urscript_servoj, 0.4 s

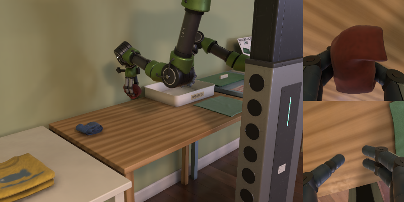R joints -20 -1 114 35 -92 125, 431 -28 162, 0 0 -100, -13 -99 0, 27, tips 0 -22 146, 12 21 146, -12 21 146. L joints 9 10 96 37 -89 117, 553 225 132, 0 0 -100, 51 -86 0, 2, tips 0 8 143, 12 -11 146, -12 -12 146. Torso joints 699. Base. Camera -780 1031 589, 78 -54 -31, -57 -82 -1
servoj([-0.3473, -0.0167, 1.9952, 0.6079, -1.6030, 2.1844]) # right
rq_move(201) # right
set_thumb([0.000, -0.022, 0.146]) # right
set_index([0.012, 0.021, 0.146]) # right
set_middle([-0.012, 0.021, 0.146]) # right
servoj([0.1488, 0.1700, 1.6806, 0.6401, -1.5510, 2.0404]) # left
rq_move(250) # left
set_thumb([0.000, 0.008, 0.143]) # left
set_index([0.012, -0.011, 0.146]) # left
set_middle([-0.012, -0.012, 0.146]) # left
set_torso([0.699])
set_base([0.000, 0.000, 0.0000])

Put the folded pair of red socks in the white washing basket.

rq_move(200) # right
servoj([0.1488, 0.1701, 1.6801, 0.6408, -1.5516, 2.0391]) # left
rq_move(255) # left
set_thumb([0.000, -0.012, 0.133]) # left
set_index([0.012, 0.006, 0.138]) # left
set_middle([-0.012, 0.007, 0.137]) # left
set_base([0.000, -0.002, -0.0085])
